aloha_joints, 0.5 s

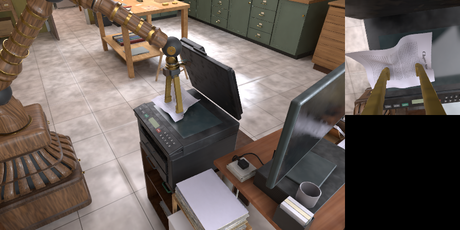R joints 32 40 84 0 56 -33, 838 -519 861, 0 0 -100, 1 -100 0, 100. Camera 311 -1480 1585, 38 71 -59, 87 -49 -3
[0.566, 0.692, 1.464, -0.001, 0.985, -0.578, 0.71]

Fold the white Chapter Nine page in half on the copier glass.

[0.566, 0.693, 1.464, 0.000, 0.985, -0.578, 0.71]
